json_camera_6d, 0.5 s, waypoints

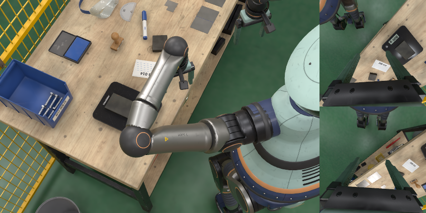R 296 -231 1351, 6 41 91, -95 31 -8, 80. L 58 -71 1347, 6 40 91, -94 32 -8, 80. Camera 1391, -6 -41 -91
{"right": {"position": [0.296, -0.231, 1.351], "rotation": [0.311, 0.859, -0.407, -0.949, 0.306, -0.080], "gripper": 0.080}, "left": {"position": [0.058, -0.071, 1.347], "rotation": [0.330, 0.856, -0.398, -0.942, 0.324, -0.085], "gripper": 0.080}}

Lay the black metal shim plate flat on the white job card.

{"right": {"position": [0.296, -0.231, 1.351], "rotation": [0.311, 0.859, -0.407, -0.949, 0.306, -0.080], "gripper": 0.080}, "left": {"position": [-0.069, -0.052, 1.383], "rotation": [0.744, 0.616, -0.260, -0.664, 0.725, -0.184], "gripper": 0.080}}
